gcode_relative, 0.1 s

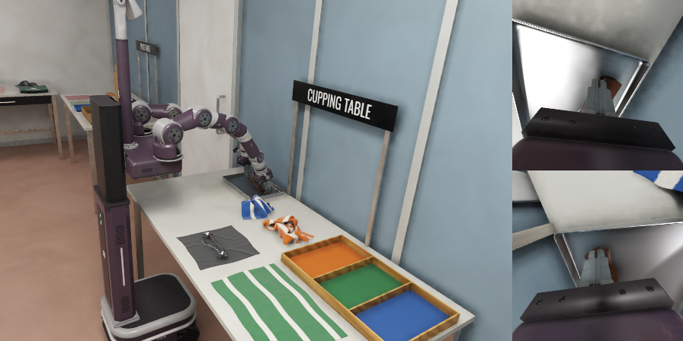R 642 -137 24, 39 -1 -92, -92 1 -39, 3. L 643 77 40, 12 0 -99, 99 8 12, 2. Base. Camera -501 -1714 885, 52 77 -36, 84 -54 6

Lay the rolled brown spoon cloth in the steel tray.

T1 G91 G1 X0.0 Y0.0 Z0.0 A0.0 B0.0 C0.0 S0.3
T2 G91 G1 X1.6 Y-0.1 Z-0.3 A0.0 B-0.4 C-0.4 S4.9
